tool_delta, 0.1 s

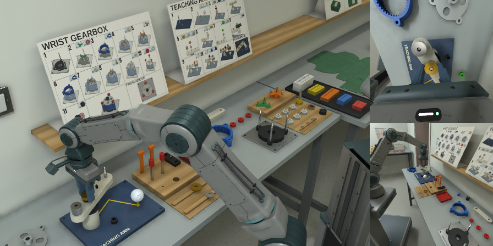R -298 852 943, 1 100 0, -73 0 69, 33. Base. Camera 989, 0 54 84, 100 0 0

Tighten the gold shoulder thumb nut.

R501501499500501563494 B500500500
